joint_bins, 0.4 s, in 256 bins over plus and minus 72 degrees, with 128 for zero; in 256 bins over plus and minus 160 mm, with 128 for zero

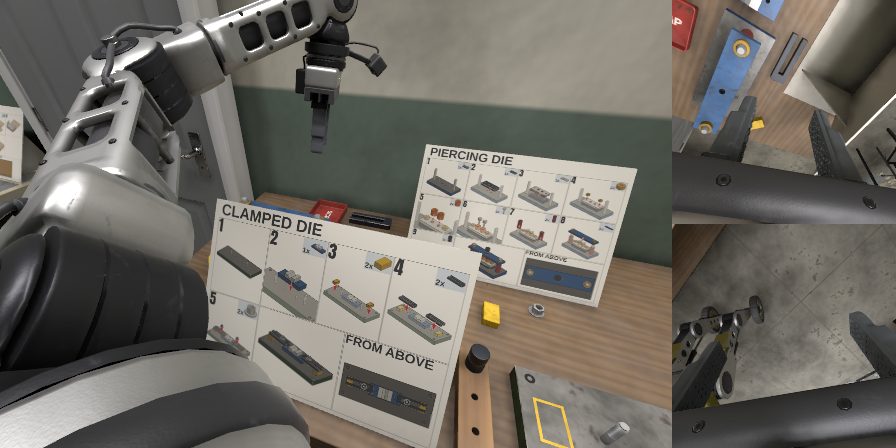R joints 101 -7 62 102 72 115 78, 304 -461 370, 0 0 -100, 0 -100 0, 110. L joints 130 70 -114 76 100 -115 -38, 390 495 334, -14 0 -99, -67 -73 10, 48. Torso joints 480. Base. Head 52 36. Camera 94 69 520, 50 64 -58, 79 -62 0

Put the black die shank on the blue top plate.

128 128 128 128 128 128 128 255 122 111 126 136 145 135 168 111 129 128 128 128 128 128
